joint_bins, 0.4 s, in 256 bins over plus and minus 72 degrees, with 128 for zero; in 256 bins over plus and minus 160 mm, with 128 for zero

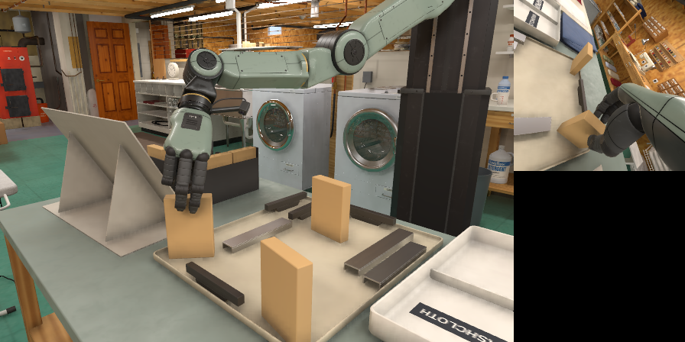R joints 38 54 37 33 -69 -79, 748 -386 125, 11 -17 -98, 86 51 1, 35, tips 20 29 149, 31 83 150, 8 84 150, -14 48 80. Torso joints 738. Base. Camera 1277 37 370, -85 -45 -28, -46 89 -2

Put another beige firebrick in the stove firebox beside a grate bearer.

128 128 128 128 128 128 79 128 128 128 128 128 128 128 128 128 128 128 128 128 128 128 128
